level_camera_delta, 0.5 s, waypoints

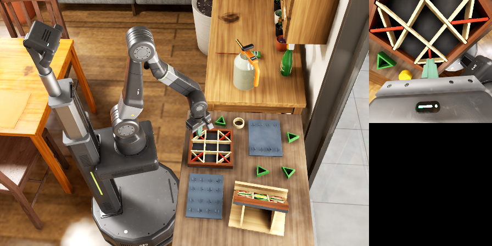R -18 1479 1063, 0 100 0, -77 0 -64, 0. Base. Camera 2343, -5 79 61, 100 6 0

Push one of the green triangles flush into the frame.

R537475533501476501535 B500500500
